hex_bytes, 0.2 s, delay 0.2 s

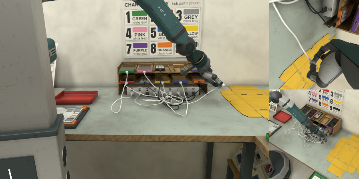R 356 263 881, 70 57 -44, 24 39 89, 0, tips 18 36 106, 20 55 108, 6 44 63. Base. Camera 1178, -1 29 96, 100 3 0

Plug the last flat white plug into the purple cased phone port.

7AB82A7AA7D06E76AFFFF800800800800800800800800800800800800
